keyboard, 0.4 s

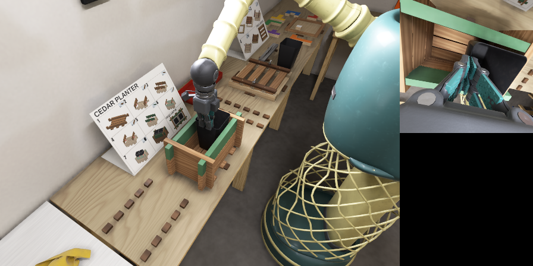R 27 656 708, 5 100 7, 52 -8 85, 2. Camera 854, 0 71 71, 100 0 0

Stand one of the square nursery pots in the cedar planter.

> d1 r3 x2
